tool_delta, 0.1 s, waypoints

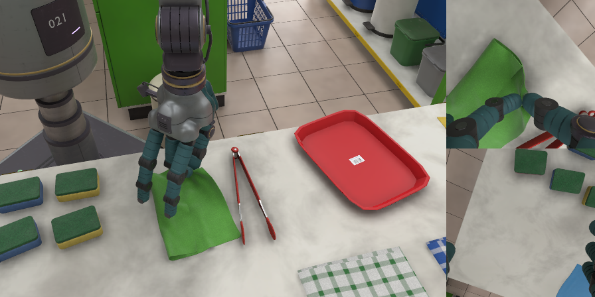R -495 520 302, 0 100 0, 79 0 62, 202, tips 0 -119 232, 37 116 235, 0 116 235, -37 116 235. L -78 738 648, -1 100 -3, 53 3 85, 0, tips 0 17 232, 37 -124 232, 0 -10 235, -37 -124 232. Camera 797, 0 72 69, 100 0 0

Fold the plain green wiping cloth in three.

R500500500t500500500i500500500m500500500r500500500 L504495497500501512500t500474488i500500500m500538478r500500500
